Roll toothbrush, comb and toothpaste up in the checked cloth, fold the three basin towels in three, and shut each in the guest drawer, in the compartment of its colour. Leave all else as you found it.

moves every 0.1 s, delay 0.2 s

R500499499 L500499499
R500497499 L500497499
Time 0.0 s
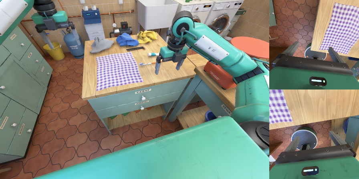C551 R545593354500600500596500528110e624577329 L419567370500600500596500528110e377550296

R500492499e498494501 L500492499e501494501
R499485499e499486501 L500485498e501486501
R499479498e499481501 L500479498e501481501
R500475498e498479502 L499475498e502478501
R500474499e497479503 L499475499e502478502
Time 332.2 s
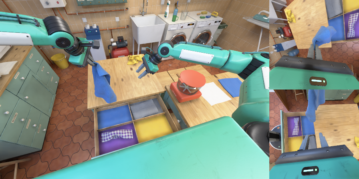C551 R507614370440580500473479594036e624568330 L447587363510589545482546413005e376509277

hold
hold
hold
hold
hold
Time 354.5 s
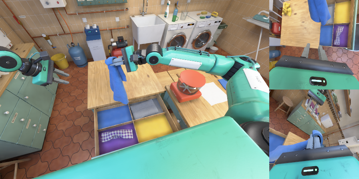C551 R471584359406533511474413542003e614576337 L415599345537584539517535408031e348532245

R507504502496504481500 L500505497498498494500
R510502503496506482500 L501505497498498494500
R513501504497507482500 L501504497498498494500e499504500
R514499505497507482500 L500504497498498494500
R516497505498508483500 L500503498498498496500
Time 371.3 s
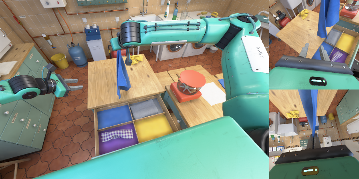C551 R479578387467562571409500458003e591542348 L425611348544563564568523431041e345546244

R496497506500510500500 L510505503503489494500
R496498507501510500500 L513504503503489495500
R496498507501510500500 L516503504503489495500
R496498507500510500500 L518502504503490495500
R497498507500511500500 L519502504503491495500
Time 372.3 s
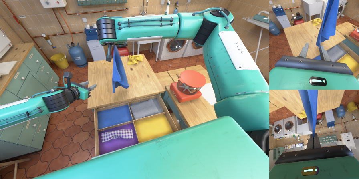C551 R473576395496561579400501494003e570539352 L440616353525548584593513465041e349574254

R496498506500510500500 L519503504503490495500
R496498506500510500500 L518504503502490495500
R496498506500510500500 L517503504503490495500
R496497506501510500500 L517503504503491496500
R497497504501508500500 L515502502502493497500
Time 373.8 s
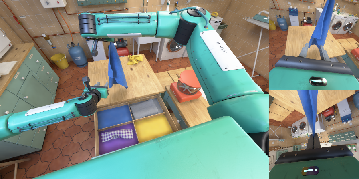C551 R469576402518562577403500523003e552539351 L454619357506539592600499493041e365595272

hold
hold
hold
hold
hold
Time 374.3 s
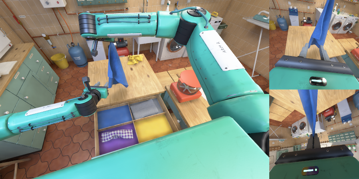C551 R469576402518562577403500523003e552539351 L454619357507539592600499493041e365595272

hold
hold
hold
hold
hold
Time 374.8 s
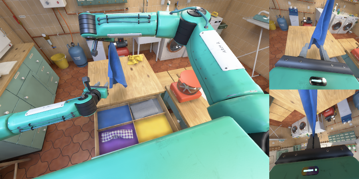C551 R469576402518562577403500523003e552539351 L454619357506539592600499493041e365595272

hold
hold
hold
hold
hold
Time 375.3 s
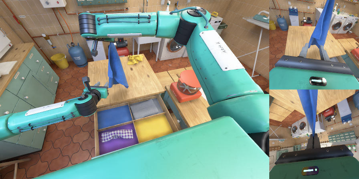C551 R469576402518562577403500523003e552539351 L454619357507539592600499493041e365595272

hold
hold
hold
hold
hold
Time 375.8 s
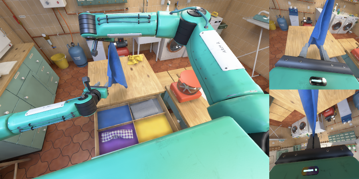C551 R469576402518562577403500523003e552539351 L454619357507539592600499493041e365595272

hold
hold
hold
hold
hold
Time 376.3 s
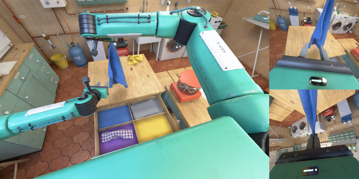C551 R469576402518562577403500523003e552539351 L454619357507539592600499493041e365595272

hold
hold
hold
hold
hold
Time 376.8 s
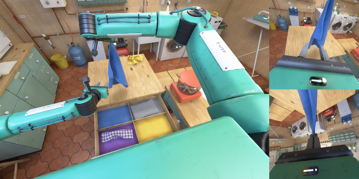C551 R469576402518562577403500523003e552539351 L454619357507539592600499493041e365595272

hold
hold
hold
hold
hold
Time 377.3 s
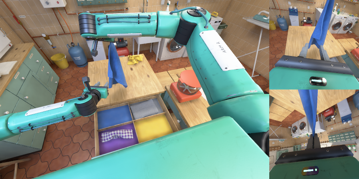C551 R469576402518562577403500523003e552539351 L454619357507539592600499493041e365595272

hold
hold
hold
hold
hold
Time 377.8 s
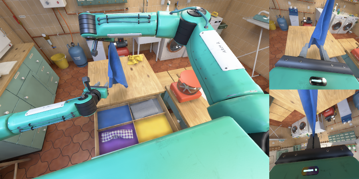C551 R469576402518562577403500523003e552539351 L454619357507539592600499493041e365595272

hold
hold
hold
hold
hold
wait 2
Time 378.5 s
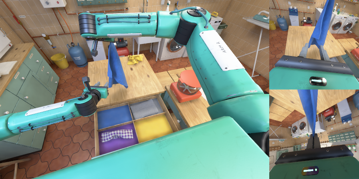C551 R469576402518562577403500523003e552539351 L454619357507539592600499493041e365595272

hold
hold
hold
hold
hold
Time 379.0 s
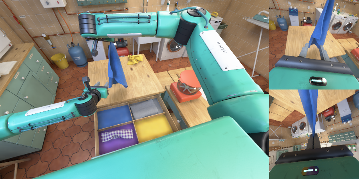C551 R469576402518562577403500523003e552539351 L454619357507539592600499493041e365595272

hold
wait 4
L502499500
L504500503501496501500
L508501507501493501500
L511503511501490500500
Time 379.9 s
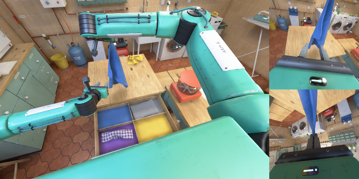C551 R469576402518562577403500523003e552539351 L455619357507539592600499493041e365595272

L513503513502488500500
L514503513503487501500e533514525
L513503513503486501500e534512525
L513502513502486500500
L512503513502487500500
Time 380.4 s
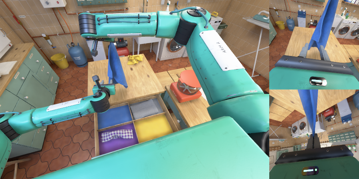C551 R469576402518562577403500523003e552539351 L460620363489536593599500512041e378602283

L510503513502488500500
L506504514502488501500
L500505516501489500500
L496506517500491500500e516501509
L494505515500494500500
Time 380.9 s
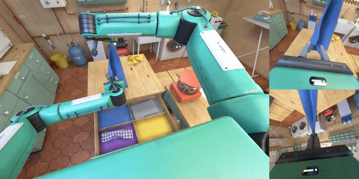C551 R469576401518562577403500523003e552539351 L465623371467532588594500535041e396608292

L493504513
L493504512
L494504511
L495503510
L497502507
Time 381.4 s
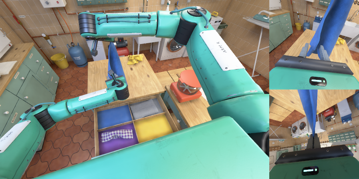C551 R469575401518562577403500523003e552539351 L461626380458532585590500544041e400608295

L498500503
L500499500
L500499499
hold
hold
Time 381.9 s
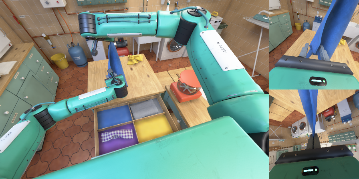C551 R469575401518562577403500523003e552539351 L460627383458532585590500544041e400608294

hold
hold
hold
L500499499500500500460
hold
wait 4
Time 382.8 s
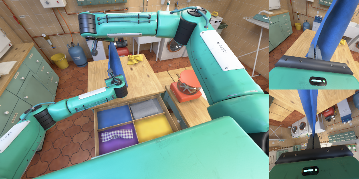C551 R469575401518562577403500523003e552539351 L460627383459532585590500544003e400608294

hold
hold
hold
hold
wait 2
R501500496498502501500 L499498497497501499500
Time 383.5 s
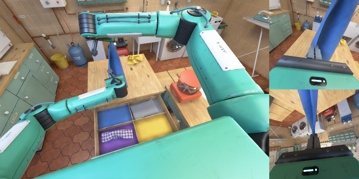C551 R469575401518562577403500523003e552539351 L460627383459532585590500544003e400608294

R502502493496504502500 L496498496494502498500e491493499
R503504489493505502500 L493497494490504496500
R504506486491506503500 L490497492487505495500
R504507485490507504500 L490497492486506495500
R504506486489507504500 L490497492486506495500
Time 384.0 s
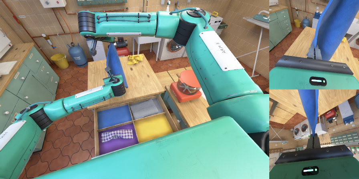C551 R469577399520566572404499527003e551540351 L458627382462541583591500541003e396606294

R504506486489507503500e498498499 L490497492486506494500
R504507486490508503500e498491498 L491496492486506494500
R504505485491508504500e499490498 L491495491487507496500
R504504485491507504500e502490498 L492494490488509498500
R504504486493507504500e500498500 L493494489489511499500
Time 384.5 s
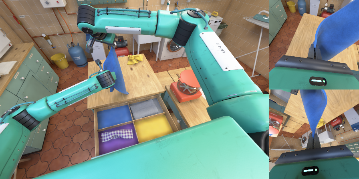C551 R471581392524580555408500540003e551540351 L452626378477565573595500531003e387602290

R504503488494508505500e501503501 L493493489490512500500
R504505488494508505500e502500500 L494494488490513501500
R504504488494508504500e501495499 L494494488490513501500
R504503487495508504500e501498500 L493492488490512500500
R504504487495508504500e504503501 L493492487490512500500
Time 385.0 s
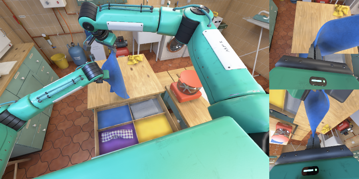C551 R473584386523589540415499552003e553537351 L449623373491579561599503511003e379596287

R504505487494508504500 L493493487490513501500
R504504487494508504500 L493493488490513501500
R504504488494508505500 L493494488490513501500
R504503488495508505500 L493493488491513501500
R504503487495508504500 L493492487491513501500
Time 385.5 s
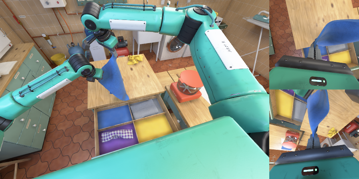C551 R475587379521594528423499564003e556538352 L444620367503589546599504486003e373590284

R504503487494508504500 L493492487490513500500
R504504488495508504500 L493493487491513501500
R503506489496508504500 L493493488492514502500
R502508489497508504500 L495493489494515503500e497489501
R502509489497507503500 L496493490496515504500
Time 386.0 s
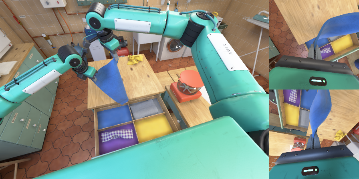C551 R477589373517597515434499575003e560542352 L440616360511595529593501462003e369585282

R503509490498507503500 L496493489497515504500
R503510490498508503500 L496494489497515504500
R502510490498508504500 L496494489496515504500
R502509490498507504500 L495493489496515504500
R503509490498507503500e507505500 L495493489497515504500
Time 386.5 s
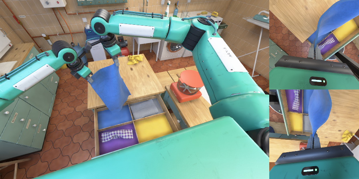C551 R477595368512599509445500584003e563547353 L437613355511598517579502438003e367580282

R502510490498508503500e506505500 L495494489497516504500
R502510490499508503500e506508500 L495494490497516504500
R502510490498507503500 L495493490496515504500e499492501
R502510490498507503500 L495494490496515504500e499491501
R502509490498507504500 L495493490497515504500
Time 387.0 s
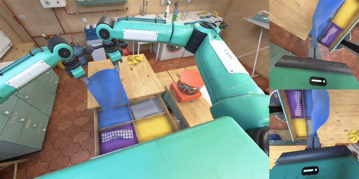C551 R478600363507600504457499591003e567549353 L434610350507599509557503418003e366576281

R502511490498507504500 L496496489497515504500
R502511491499507503500 L496497490497514503500
R501517493499505502500 L496507493498510502500
R500523495 L497518495499505502500
R499527497500501501500 L498526496499502501500
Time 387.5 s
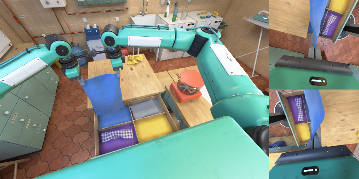C551 R479606359501600501470500595003e571554353 L431608345502600501533500406003e364573281

R499528498e498524499 L498529498
R500523499e499522499 L499524499
R500516499 L500517498
R501508499 L501509498
hold
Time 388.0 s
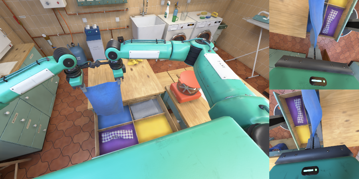C551 R478621358500600500472500596003e571566353 L430622344501600499528499404003e364579279

hold
hold
hold
hold
hold
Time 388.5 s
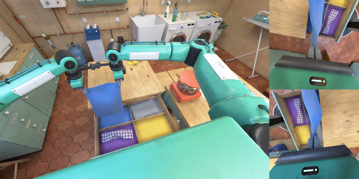C551 R478623358500600500472500596003e571566353 L430624344501600499528499404003e364580278

hold
hold
hold
hold
hold
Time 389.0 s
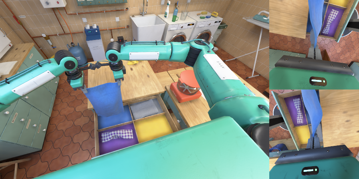C551 R478623358500600500472500596003e571566353 L430624344501600499528499404003e364580278

hold
hold
hold
hold
hold
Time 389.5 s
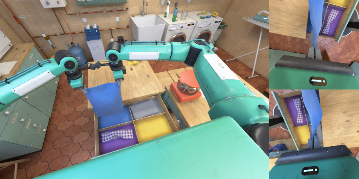C551 R478623358500600500472500596003e571566353 L430624344501600499528499404003e364580278

hold
hold
hold
hold
hold
hold
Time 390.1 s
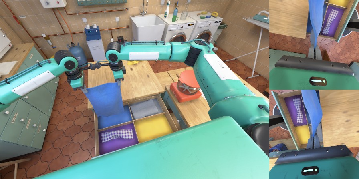C551 R478623358500600500472500596003e571566353 L430624344501600499528499404003e364580278

hold
hold
hold
hold
R501500500 L500500500
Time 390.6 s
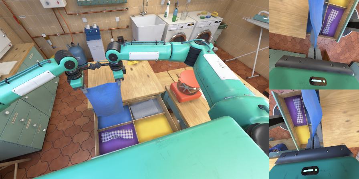C551 R478623358500600500472500596003e571566353 L430624344501600499528499404003e364580278

R500503503 L499503503
R499507507 L498507507
R499509510 L497510510
R499510512500501500500 L496511511
R499510511 L496511511501501500500
R498510511 L496511511
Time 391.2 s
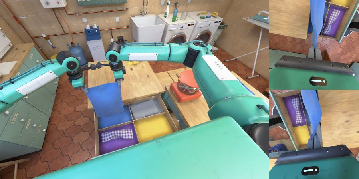C551 R478626362500600500472500596003e571568353 L428627347501600499528499404003e365581279

R498510511 L497511511
R499510511 L497512511
R500510511501501500500 L496512511500501500500
R499509511 L496512511
R499508510 L497510510
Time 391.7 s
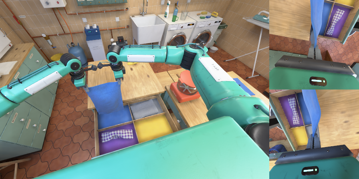C551 R476632368500600500472500596003e569571353 L426634354501600500528499404003e367583281

R499508509 L497508509
R500505505 L498504505
hold
hold
L501499498
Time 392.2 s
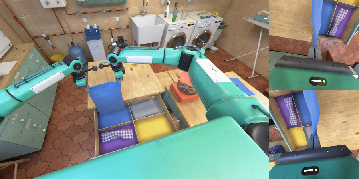C551 R476636373500600500473500596003e567573352 L424639359501600500527500404003e369585282

hold
hold
hold
hold
hold
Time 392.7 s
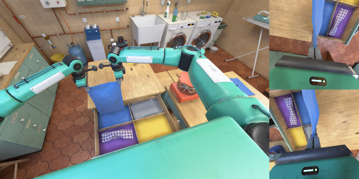C551 R476636373500600500473500596003e567573352 L424639358501600500527500404003e369585282

hold
hold
hold
hold
hold
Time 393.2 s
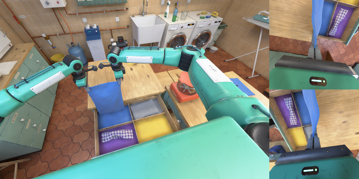C551 R476636373500600500473500596003e567573352 L424639358501600500527500404003e369585282

hold
hold
hold
hold
hold
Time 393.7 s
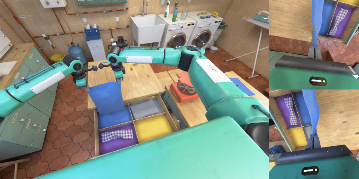C551 R476636373500600500473500596003e567573352 L424639358501600500527500404003e369585282

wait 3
R502500499 L502501499
R503502498 L503503498
R504504495 L504503495
R504504492 L504503492
R503503490 L503503490
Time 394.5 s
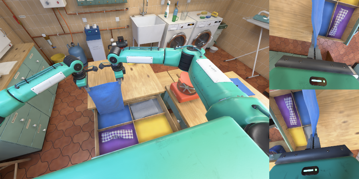C551 R476637373500600500473500596003e567573352 L425640358501600500527500404003e370586282

R503503489 L503503490
R503504490e502500500 L503503490
R503504490 L504504490
R503504489 L504506489
R504506488 L504507488
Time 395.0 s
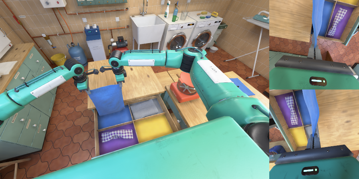C551 R478639368500600500473500596003e569574352 L426642354501600500527500404003e368587280

R505508487 L504507486e498501497
R505508487 L504507486
R504509486 L504507487
R504509486 L504509487
R504511486502500501500 L504511486502500501500
